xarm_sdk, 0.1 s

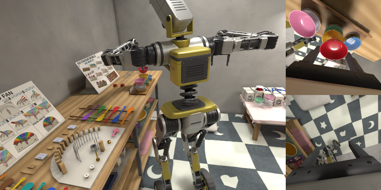R 265 -420 166, 0 -1 -100, -60 -80 0, 95. L 489 115 165, -8 -29 -95, 97 -24 -1, 83. Base. Camera -824 396 552, 89 -17 -43, -23 -97 -9
right.set_servo_cartesian([265.5, -420.3, 166.5, 179.9, -0.4, -36.8])
right.set_gripper_position(731)
left.set_servo_cartesian([488.6, 114.8, 165.4, -179.4, 17.4, 76.3])
left.set_gripper_position(641)
base.move(0.0, 0.0, 0.0)

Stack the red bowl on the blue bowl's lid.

right.set_servo_cartesian([265.5, -420.4, 166.4, 179.9, -0.3, -36.8])
left.set_servo_cartesian([537.3, 87.8, 161.8, -179.8, 17.2, 83.2])
left.set_gripper_position(604)
